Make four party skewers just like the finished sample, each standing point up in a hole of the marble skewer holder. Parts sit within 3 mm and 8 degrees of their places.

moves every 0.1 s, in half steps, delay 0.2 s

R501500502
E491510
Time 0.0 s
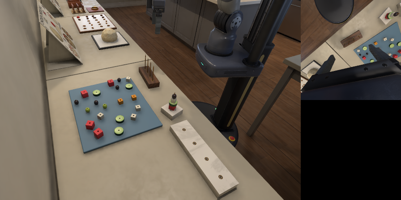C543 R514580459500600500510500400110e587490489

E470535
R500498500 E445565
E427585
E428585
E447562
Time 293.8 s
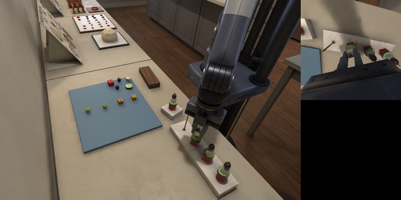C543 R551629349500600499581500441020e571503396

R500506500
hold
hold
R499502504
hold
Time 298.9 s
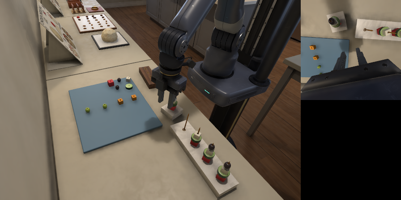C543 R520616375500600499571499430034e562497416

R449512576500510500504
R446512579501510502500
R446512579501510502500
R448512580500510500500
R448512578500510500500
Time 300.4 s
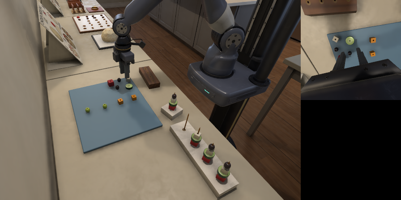C543 R476628437500600499555499416036e534508441

R475536537
R484548523
R494550509
R500544502
R502536500
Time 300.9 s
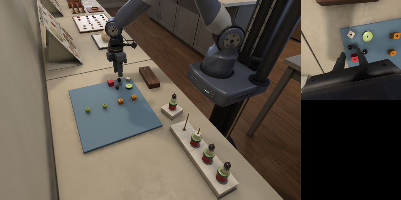C543 R470637446500600499555499416036e525516445

R502528500
R504516501
hold
R502500500
hold
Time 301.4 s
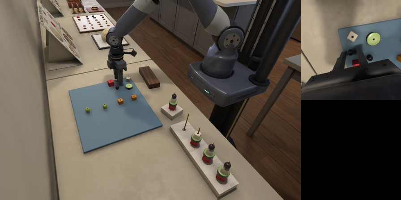C543 R470645446500600500555500416036e522520445

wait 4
R502498499
hold
hold
hold
R501502502
R501504502
hold
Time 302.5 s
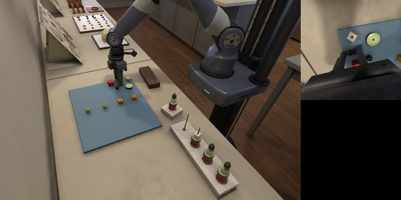C543 R470645446500600500555500416036e522520445

hold
R502500499500500500497
hold
R502498500500500500497
hold
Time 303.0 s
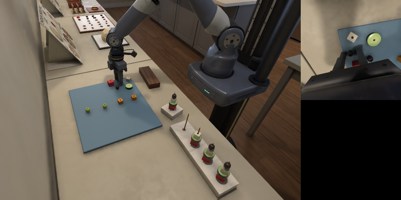C543 R470646446500600500555500416033e522520445

R502498500500500500497
hold
R500500500500500500497
hold
R502498500500500500497
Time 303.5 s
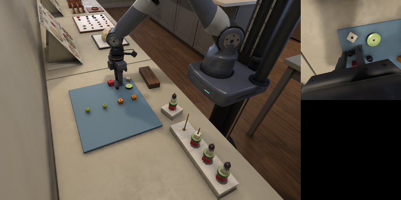C543 R470646446500600500555500416025e522520445

R502498500
R502498500500500502497
hold
R502500500500500500497
hold
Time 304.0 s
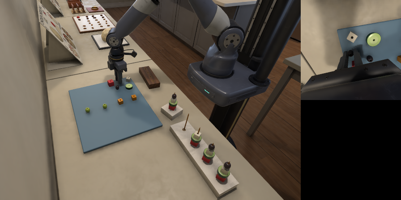C543 R470646446500600499555500416019e522520445

hold
hold
R500486500
R500472500500500500497
R502464500
R502460500
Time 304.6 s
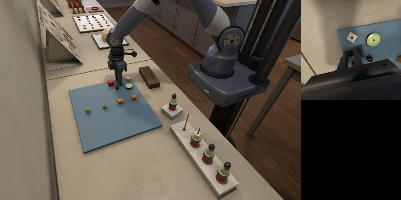C543 R470643446500600500555500416018e523518445

R507454498
R511452488
R521460474500498500500
R528470460500496500500
R535480451500494500500
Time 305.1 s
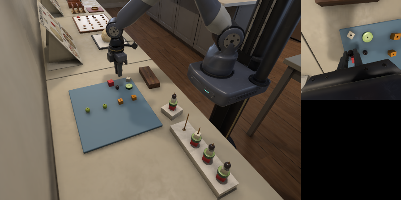C543 R472633444500600500555500416018e530511443

R538484447500494500500
R540486446500492500500
R541486442498492500500
R544486439498492500500
R548486438500492500500
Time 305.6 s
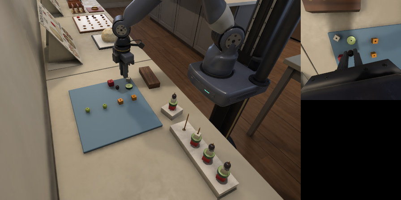C543 R481628430500600500560500420018e538505436

R549486436500492500500
R549484434498492500500
R552486432499492498500
R553486433500492498500
R552484430500492500500
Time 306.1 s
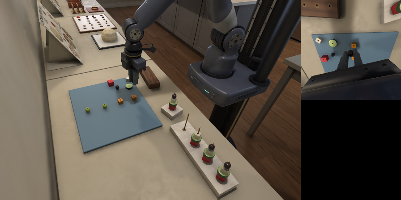C543 R494624412500600499566500425018e547500428

R551484428498490500500
R550484430498490500500
R552482430500492500500
R551482434500492500500
R549484436498490500500
